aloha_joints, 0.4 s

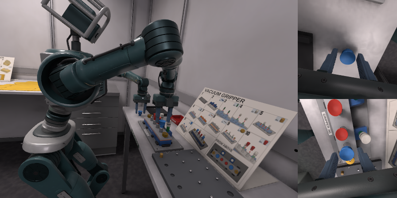R joints 121 38 -121 111 -71 72 -28, 421 -159 98, 0 0 -100, 100 2 0, 46. L joints 91 48 -100 116 -94 82 -23, 402 181 16, 0 1 -100, -100 1 0, 46. Torso joints 369. Base. Camera 149 -727 345, 31 92 -24, 95 -29 10
[1.584, 0.837, -1.740, 2.019, -1.632, 1.433, -0.399, 0.42, 2.109, 0.663, -2.113, 1.932, -1.232, 1.264, -0.495, 0.42, 0.369, 0.000, 0.000, 0.000]

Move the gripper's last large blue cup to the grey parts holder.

[1.584, 0.838, -1.740, 2.019, -1.632, 1.433, -0.399, 0.42, 2.091, 0.661, -2.121, 1.935, -1.251, 1.246, -0.489, 0.42, 0.369, 0.000, 0.000, 0.000]
